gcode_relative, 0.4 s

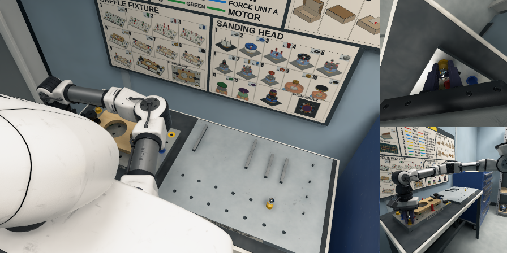R 593 471 41, 0 0 -100, 70 71 0, 19. Base. Camera 97 -208 887, 62 27 -74, 39 -92 0

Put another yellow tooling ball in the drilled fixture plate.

G91 G1 X-0.1 Y0.2 Z1.2 A0.0 B0.0 C0.0 S34.2
